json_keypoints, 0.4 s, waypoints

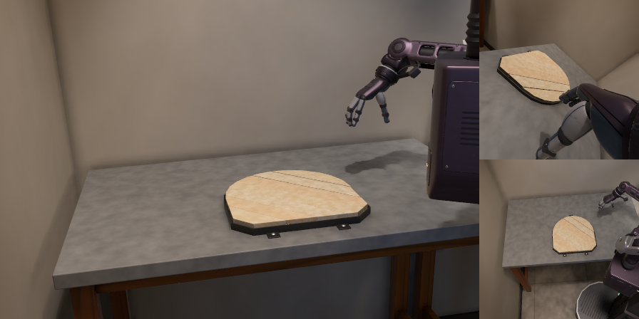R 303 -490 159, -2 7 -100, 80 59 3, 81, tips 12 -11 103, 18 88 105, 3 90 106, -11 90 102, -23 88 86. Base. Camera 78 899 527, 38 -87 -32, -92 -39 -5
{"arm": {"points": [305.3, -498.5, 278.6, 262.7, -519.6, 157.5, 343.6, -459.8, 160.5], "thumb": [12.4, -10.7, 103.1], "index": [17.7, 88.2, 104.6], "middle": [3.5, 89.6, 105.5], "ring": [-10.6, 90.1, 102.4], "little": [-23.4, 88.0, 85.7]}, "base": [0.0, 0.0, 0.000]}

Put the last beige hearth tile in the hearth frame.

{"arm": {"points": [300.8, -503.4, 282.7, 257.4, -523.2, 161.7, 339.6, -465.2, 164.6], "thumb": [12.5, -10.9, 103.5], "index": [17.6, 88.6, 104.5], "middle": [3.5, 89.7, 105.5], "ring": [-10.5, 90.4, 102.6], "little": [-23.3, 87.8, 86.2]}, "base": [0.1, 0.1, 0.000]}
